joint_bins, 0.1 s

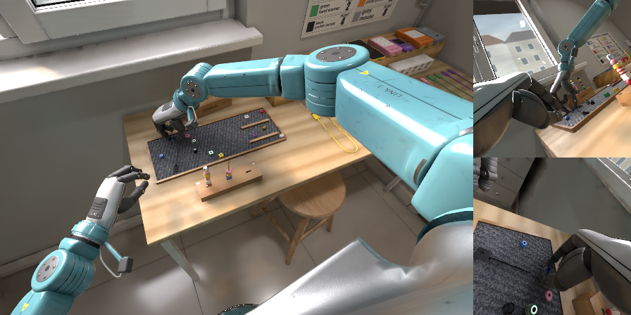R joints 87 23 -97 63 90 -36 -11, 647 -93 23, 1 -1 -100, 67 74 0, 9, tips 15 30 124, 15 63 126, 6 44 74. L joints 22 29 -43 102 -41 1 81, 519 21 55, 50 -64 -59, -54 30 -79, 2, tips 15 -38 124, 21 -55 125, 4 -56 125. Torso joints 229. Base. Camera 166 -36 524, 52 -29 -80, -49 -87 0

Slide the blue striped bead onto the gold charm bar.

128 128 128 128 128 128 128 3 128 129 127 128 127 128 128 128 128 128 128 128 128 128 128 128 6 128 128 128 128 128 128 128 128 128 128 128 128 128
